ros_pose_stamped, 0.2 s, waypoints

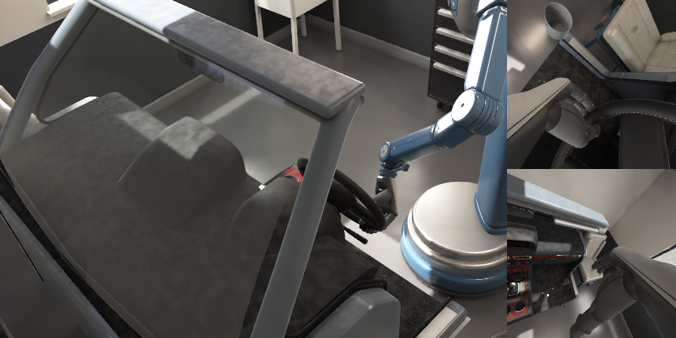R 843 8 1772, 0 0 -100, 100 0 0, 136, tips 21 -15 175, 30 148 177, 6 149 178, -18 150 173, -40 147 146. L 553 646 972, 74 63 -23, 45 -21 87, 17, tips 21 -49 175, 30 -87 177, 6 -88 177, -18 -87 172, -39 -88 155. Camera 672 2044 2513, 13 -74 -66, -99 -6 -13
right_pose: {position: {x: 0.8426, y: 0.0079, z: 1.7722}, orientation: {x: 0.707, y: 0.708, z: -0.002, w: 0.000}}
right_gripper: {position: 0.1363}
right_thumb: {thumb_x: 0.0212, thumb_y: -0.0154, thumb_z: 0.1753}
right_index: {index_x: 0.0299, index_y: 0.1484, index_z: 0.1770}
right_middle: {middle_x: 0.0056, middle_y: 0.1491, middle_z: 0.1780}
right_ring: {ring_x: -0.0178, ring_y: 0.1497, ring_z: 0.1727}
right_little: {little_x: -0.0399, little_y: 0.1470, little_z: 0.1459}
left_pose: {position: {x: 0.5532, y: 0.6461, z: 0.9716}, orientation: {x: 0.487, y: 0.616, z: 0.607, w: 0.123}}
left_gripper: {position: 0.0174}
left_thumb: {thumb_x: 0.0213, thumb_y: -0.0486, thumb_z: 0.1750}
left_index: {index_x: 0.0298, index_y: -0.0871, index_z: 0.1771}
left_middle: {middle_x: 0.0057, middle_y: -0.0876, middle_z: 0.1769}
left_ring: {ring_x: -0.0178, ring_y: -0.0866, ring_z: 0.1725}
left_little: {little_x: -0.0390, little_y: -0.0877, little_z: 0.1553}

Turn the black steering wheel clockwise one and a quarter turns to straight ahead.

right_pose: {position: {x: 0.8417, y: 0.0069, z: 1.7725}, orientation: {x: 0.707, y: 0.707, z: -0.001, w: 0.000}}
left_pose: {position: {x: 0.5305, y: 0.6768, z: 0.9967}, orientation: {x: 0.565, y: 0.552, z: 0.610, w: 0.053}}
left_gripper: {position: 0.0025}
left_thumb: {thumb_x: 0.0235, thumb_y: -0.0726, thumb_z: 0.1669}
left_index: {index_x: 0.0287, index_y: -0.0719, index_z: 0.1718}
left_middle: {middle_x: 0.0060, middle_y: -0.0811, middle_z: 0.1744}
left_ring: {ring_x: -0.0171, ring_y: -0.0822, ring_z: 0.1708}
left_little: {little_x: -0.0390, little_y: -0.0876, little_z: 0.1553}
